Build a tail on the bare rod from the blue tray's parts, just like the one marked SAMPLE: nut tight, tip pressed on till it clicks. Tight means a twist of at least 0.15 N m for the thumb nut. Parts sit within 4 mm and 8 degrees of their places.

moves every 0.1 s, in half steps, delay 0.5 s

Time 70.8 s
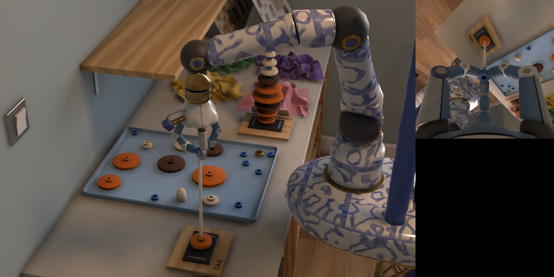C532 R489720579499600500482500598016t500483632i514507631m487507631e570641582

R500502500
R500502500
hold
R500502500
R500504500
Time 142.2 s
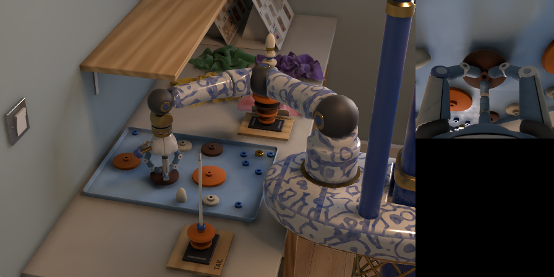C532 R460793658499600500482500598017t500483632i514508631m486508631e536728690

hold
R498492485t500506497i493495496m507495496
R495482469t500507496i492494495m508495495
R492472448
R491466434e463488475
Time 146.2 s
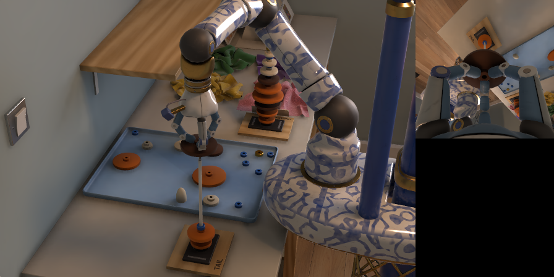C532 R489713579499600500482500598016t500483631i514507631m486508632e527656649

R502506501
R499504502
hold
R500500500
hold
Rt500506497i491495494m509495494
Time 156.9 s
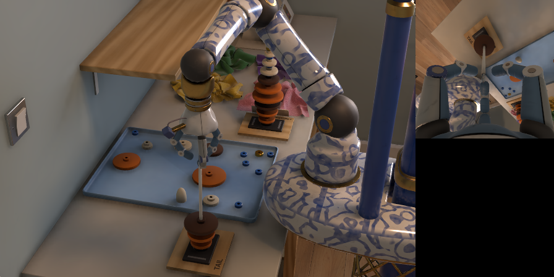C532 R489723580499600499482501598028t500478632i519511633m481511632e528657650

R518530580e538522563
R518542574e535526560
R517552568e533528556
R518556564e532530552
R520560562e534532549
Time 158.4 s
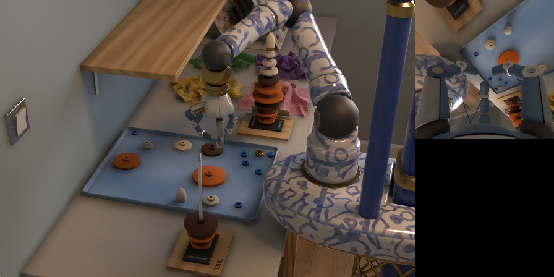C532 R501745629499600499482501598028t500478632i519511633m481511632e558674687

R526560565e555536519
R524560566e553538515
R521558567e550538512
R523556562e550534509
R528554559e551530505
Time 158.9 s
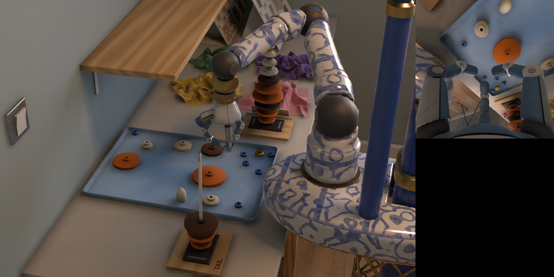C532 R506758645499600499482501598028t500478632i519511633m481511632e569683693

R534552559e555528503
R538552560e558528500
R541554560e558528495
R539554553e553528494
R528546535e532524496
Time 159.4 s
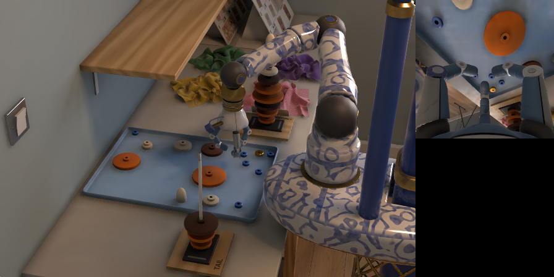C532 R513775663499600499482501598028t500478632i519511633m481511632e585695698

R513536519e513518501
R503522508
hold
hold
hold
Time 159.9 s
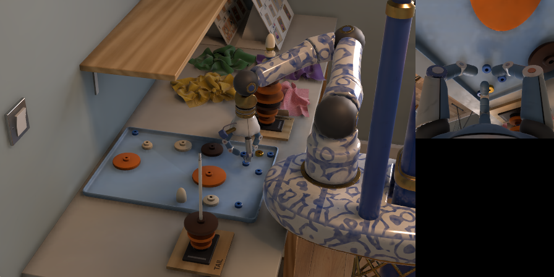C532 R522788677499600499482501598028t500478632i519511633m481511632e597701697

R500502500
R502506501
R503508503
R503508503
R503510503
R503510500
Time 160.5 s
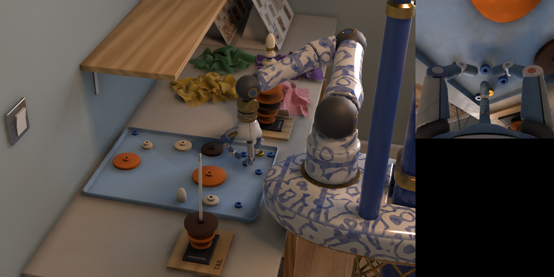C532 R523792678499600499482500598028t500478632i519511633m481511632e599704697

R503510500
R502508501
R502508501
R500508500
R498508499
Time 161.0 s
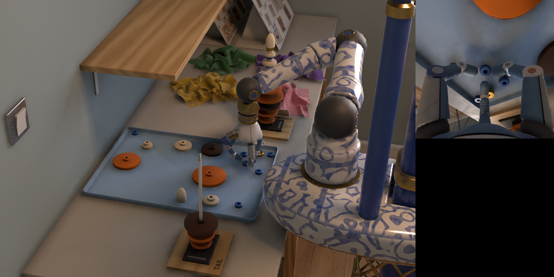C532 R524795679499600499482501598028t500478632i519511633m481511632e599705697

R498508499
R500506500
R500506500
R500500500
Ri501500501
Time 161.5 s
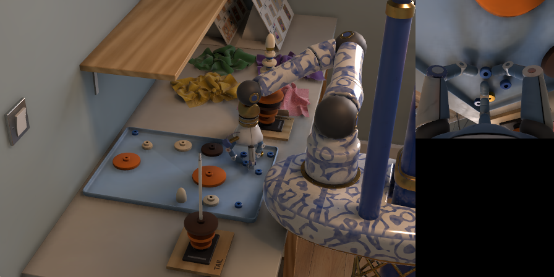C532 R524797679499600499482501598028t500478632i519511633m481511632e599706697

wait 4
Rt500505501i496498501m504498501
hold
Ri496498500m504498500
Rt500504500i496497500m505497500
Rt500504500i496497500
Rt500499500i499499500m501500500
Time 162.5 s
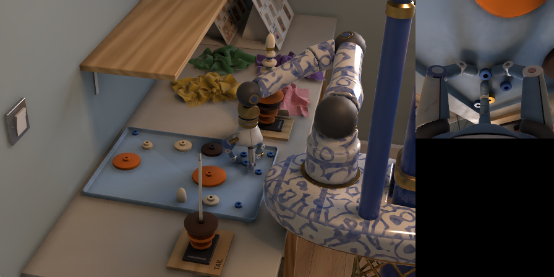C532 R524797679499600499482500598027t500479632i519511632m481511632e599706697

Rt500501498i496498497m503498497
Rt500503496i493496495m506497495
Rt500506496i492495494m508496494
Rt500505497
Rm507496496
R500496500
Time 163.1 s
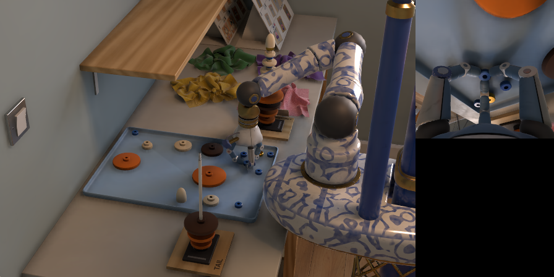C532 R524797679499600499482500598018t500483633i515509633m485508633e599706697

R501490498
R501482498
R503478500
R501474498
R500470497
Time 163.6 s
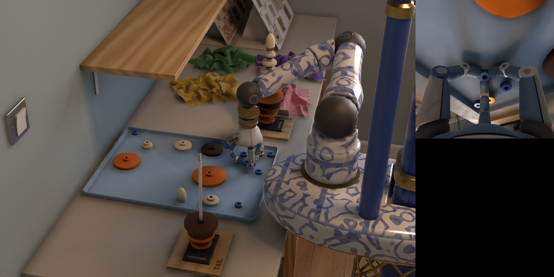C532 R524797679499600499482500598016t500483632i514508632m486508631e599706697

R501474496
hold
hold
hold
hold
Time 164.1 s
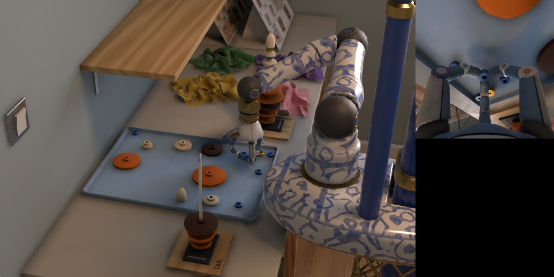C532 R524792678499600499482500598016t500483632i514508632m486507631e600703697

R492488491t500506496i491494494m508495495e493502502
R483476480t500507496i491494493
R474456466
R469442457
R466434451e459466501
R467434450e457470500
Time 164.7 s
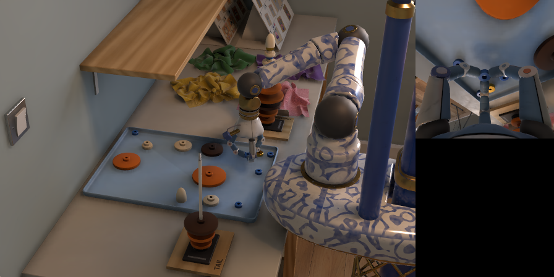C532 R524790678499600499482500598016t500483632i514508632m486507631e600700696

R468436445e453468496
R468440440e449464495
R470442437e448464492
R475442438e451464489
R477444438e454466486
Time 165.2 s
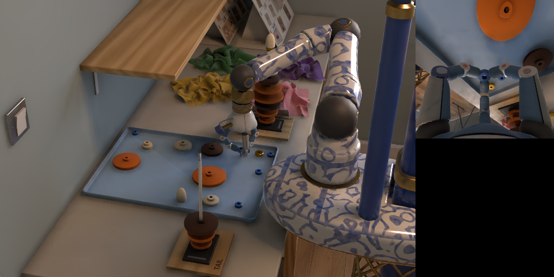C532 R518778669499600500482500598016t500483632i514508632m486507631e592694696

R477444438e452466485
R476444436e449464482
R476440434e449462476
R477440435e450462472
R479440436e454464470
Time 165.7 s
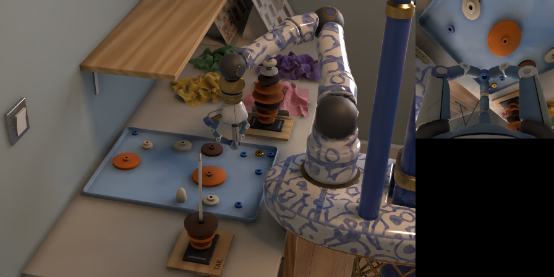C532 R510760652499600500482500598016t500483632i514508632m486507631e576682693

R479442436e454464468
R480444435e454466465
R479446433e455466463
R477446435e456466459
R477442435e459466456
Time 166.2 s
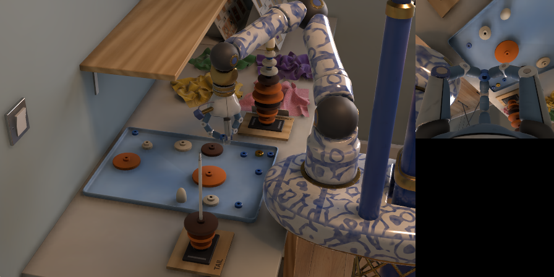C532 R504746636499600500482500598016t500483632i514508632m486507631e566674688

R477442435e461468453
R479442433e464470450
R481444433e465470448
R480452429e464472444
R478462425e461476439
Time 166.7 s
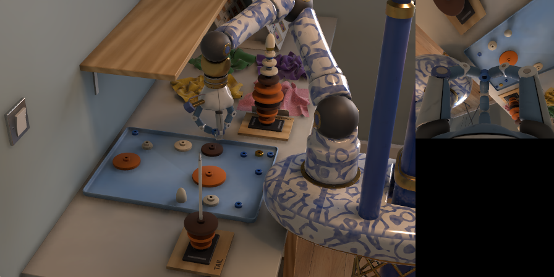C532 R498730618499600500482500598016t500483632i514508632m486507631e551663676

R479472421e460480436
R483482419e462482437
R485494426e465488443
R489504437e470494455
R493518462e480500474
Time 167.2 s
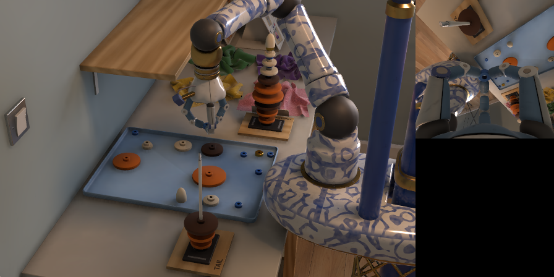C532 R493717601499600500482500598016t500483632i514508632m486507631e543656664

R498528485e490504494
R500520497e496506505
R500506500
hold
hold
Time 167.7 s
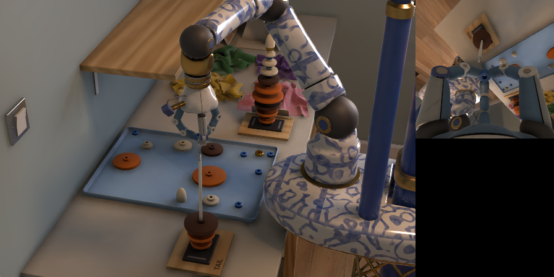C532 R489713582500600500482500598016t500483632i514508632m486507631e534652648

R504504498
R508506497
R505506497
R501506498i491493493m509496495
hold
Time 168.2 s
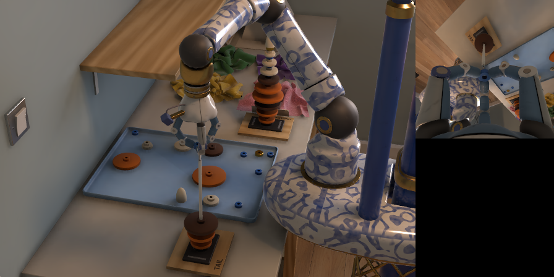C532 R489717580499600499482500598016t500483632i514508632m486507631e532653647

hold
hold
R502500501i490495494m509495494
R502500504
R502500504
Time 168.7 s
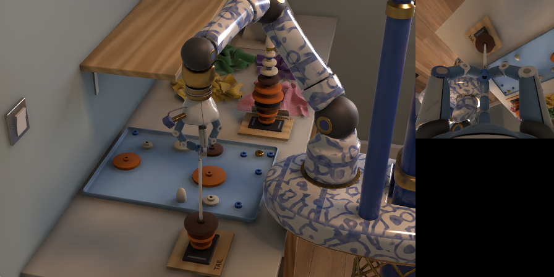C532 R490719579499600499482500598016t500483632i514508632m487507631e532653647

R500502503
R500504500
R500506500
R500508500
R500510500
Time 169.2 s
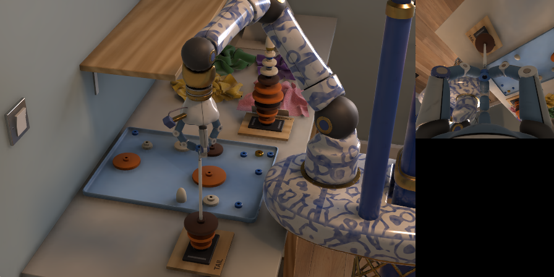C532 R490719580499600499482500598016t500483632i514508632m487507631e532653648

R500510500
R502510501
R502510501
R500512500
R500512500
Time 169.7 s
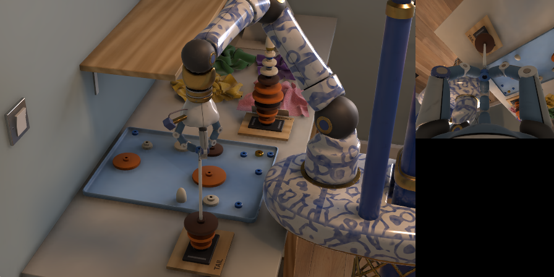C532 R490720580499600499482500598016t500483632i514508632m487507631e532653648

R500510500
R500510500
R500512500
R500512500
R500510500
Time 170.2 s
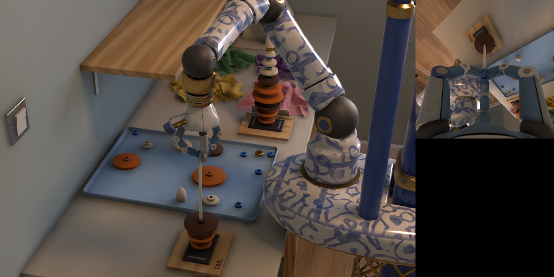C532 R490724580499600499482500598016t500483632i514508632m487507631e532653648

R500498500
hold
hold
hold
hold
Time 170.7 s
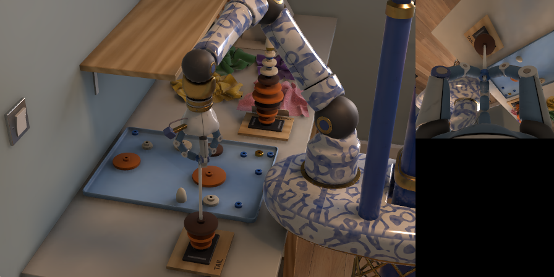C532 R490726580499600499482500598016t500483632i514508632m487507631e531654648

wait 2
R498500499
R498502499
R500504500
R500506500
R500506500
R500508500
R500510500
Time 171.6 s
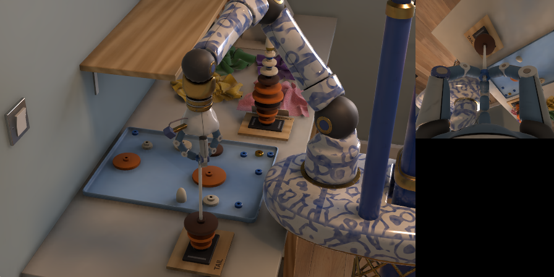C532 R490726580499600499482500598016t500483632i514508632m487507631e531653648

R500512500
R500512500
R500512500
R500512500
R500512500
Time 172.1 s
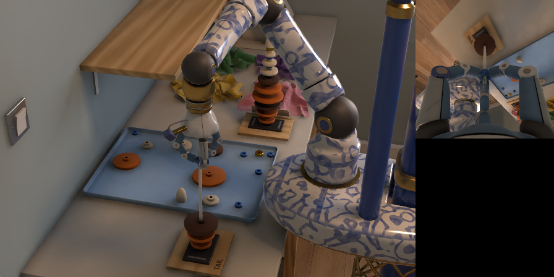C532 R490728580499600499482500598016t500483632i514508632m487507631e531654648

R500510500
R500510500
R500512500
R500512500
R500512500
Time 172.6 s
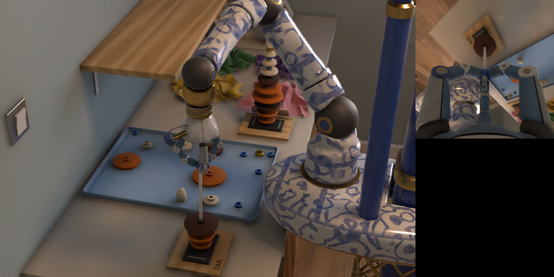C532 R490731580499600499482500598016t500483632i514508632m487507631e530654648

R500510500
R500510500
R500512500
R500512500
R500512500
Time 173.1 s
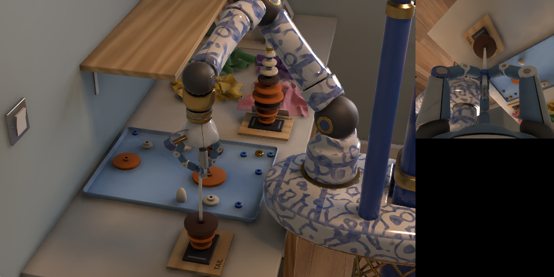C532 R490734580499600499482500598016t500483632i514508632m487507631e530655647

R500510500
hold
hold
Rt500506496i491495494m508496494
Rt500503499i496498498m504498498
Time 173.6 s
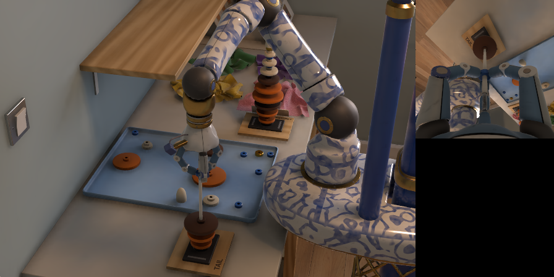C532 R490737580499600499482500598016t500483632i514508632m487507631e529655647

Rt500499500i500500501m500500501
Ri501501500m499500500
Rt500498500i502501500m499501500
Rt500498499i502501499m498501499
Rt500496499i503502499m497502499
Rt500497500
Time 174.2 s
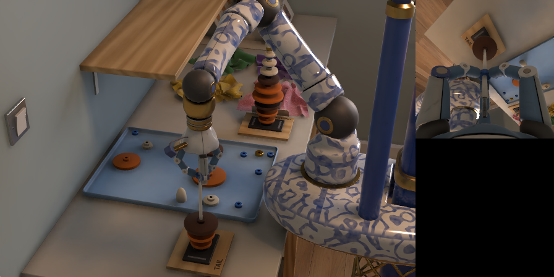C532 R490738580499600499482500598016t500483632i514508632m486507632e529655647

Ri502501500m497502500
Rm498502501
Ri501501501
Rm499501501
hold
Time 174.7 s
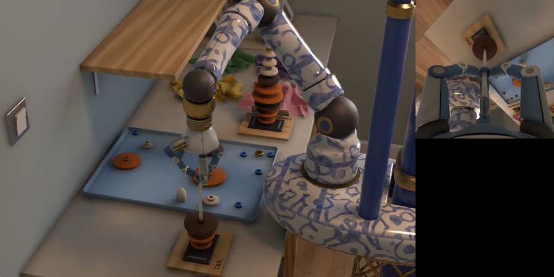C532 R490738580499600499482500598024t500479631i517510632m483509631e529655647

hold
R500484500
R500464500
R500440500e514488499
R497424500e515488498
R497416503e520486496
R503420508e523486499
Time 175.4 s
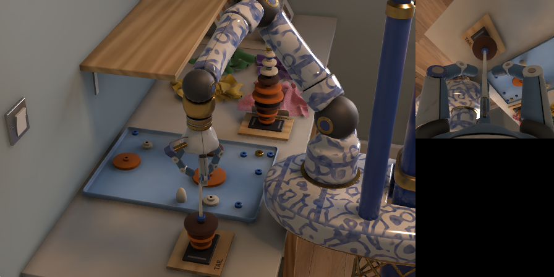C532 R490738580499600499482500598028t500478632i519511633m481511632e529655647

R505440528e525490514
R505466552e529496531
R503494572e530506548
R505514579e531514556
R506534578e528520556
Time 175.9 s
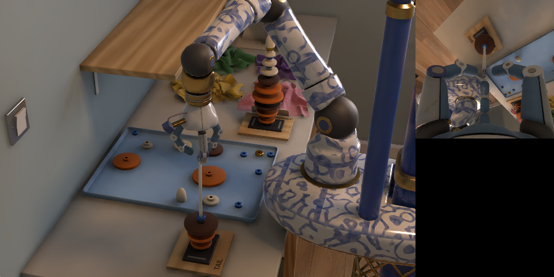C532 R490718580499600499481501598028t500478632i519511633m481511632e534651647

R509548572e526522552
R506558566e523526550
R506562563e520526547
R504564562e518526543
R505564561e520526541
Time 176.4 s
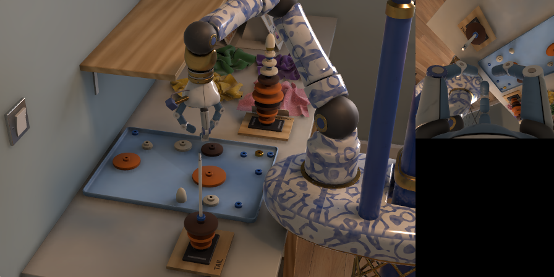C532 R491716595499600499482501598028t500478632i519511633m481511632e541652656

R505564561e521528540
R504564562e522530538
R504562562e522530535
R505562561e522530533
R505564561e522530533
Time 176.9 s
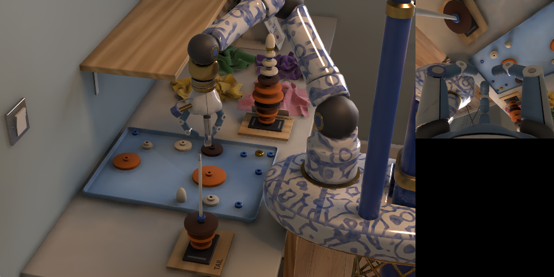C532 R492732612499600499482501598028t500478632i519511633m481511632e547659670

R508568563e523532531
R508568563e523532531
R508566563e525534530
R507564562e523534525
R507564562e521534524
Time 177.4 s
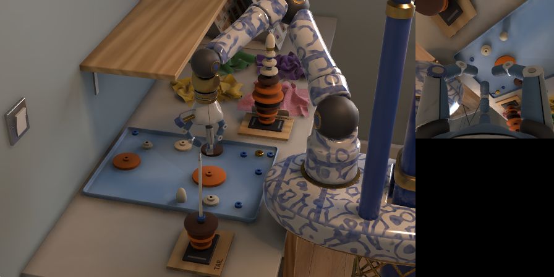C532 R493749629499600499482501598028t500478632i519511633m481511632e552667680

R505564558e517534523
R502566555e513536522
R498570554e507540519
R496570550e501542517
R495558536e497534513
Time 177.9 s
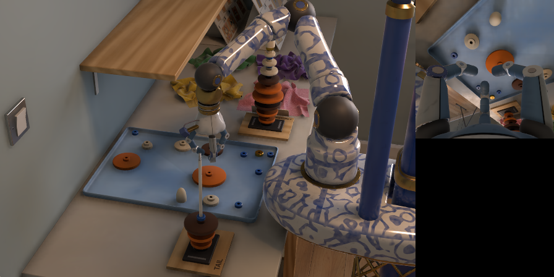C532 R495769647500600499482501598028t500478632i519511633m481511632e559678689

R496542520e495524509
R498522509
hold
hold
hold
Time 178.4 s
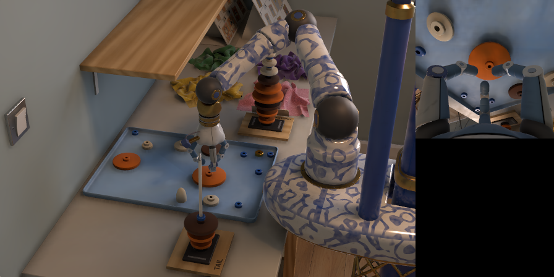C532 R495785659500600499482501598028t500478632i519511633m481511632e561687693

hold
R500502500
R502506501
R502510504
R502510504
R502510501
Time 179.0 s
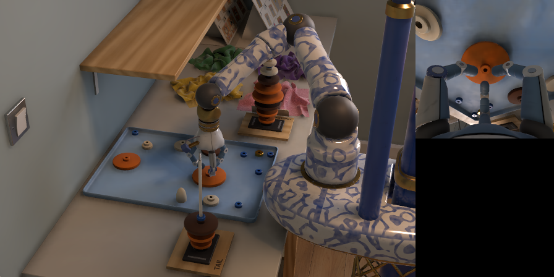C532 R495789661499600499482501598028t500478632i519511633m481511632e560690695

R500508500
R498508499
R500508500
R500506500
R502506501
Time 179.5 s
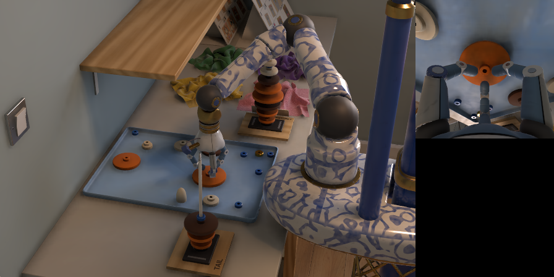C532 R495791661499600499482501598028t500478632i519511633m481511632e560691695

R502506501
R502508501
R500506500
R500506500
R500500500
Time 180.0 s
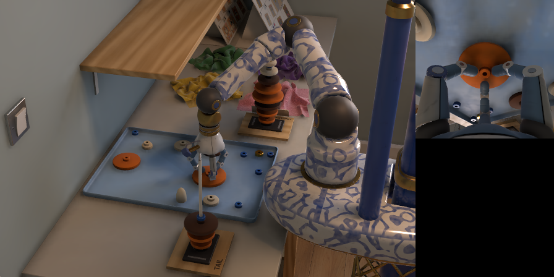C532 R495793661499600499482501598028t500478632i519511633m481511632e559692695

hold
Ri501500501
hold
hold
hold
Rt500503500i498498500m503499500
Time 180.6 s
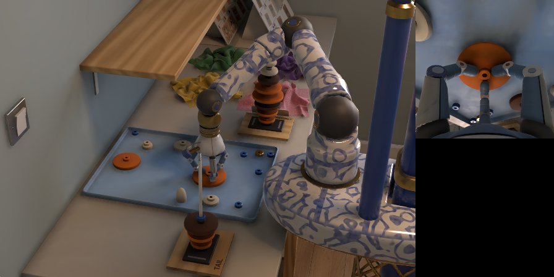C532 R495794662499600499482500598028t500478632i519511632m481511632e559693695

R501500498t500505500i496497500m504498500
hold
Rt500504500i496498500m504497500
Rt500498500i501500500m504497500
Rm504497500
Ri501500500m504498500
Rt500501500i498499500m501500500
Rt500504498i494497497m503498497
Rt500507497i491496495m506497495
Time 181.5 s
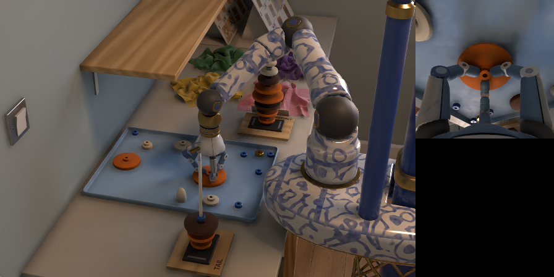C532 R495794661499600499482500598020t500482632i516509633m485509632e559693695

Ri492496495m507497495
Rt500504499i495497497m505498497
R500500500t500503498
R500498500
R500492500
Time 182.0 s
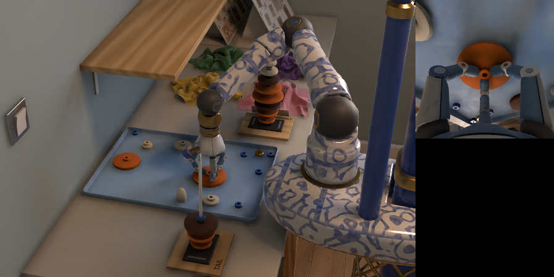C532 R495794661499600499482500598018t500481632i516509633m488506632e559693695

R498486499
R500482500
R500478500
R505474497
R507474495
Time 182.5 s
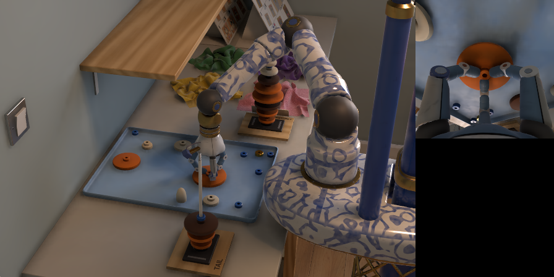C532 R495794661499600499482501598017t500482632i515509632m488506632e559693695

R505482497
hold
hold
R498498499
R502484491t500504498i494496496m507498496e504496498
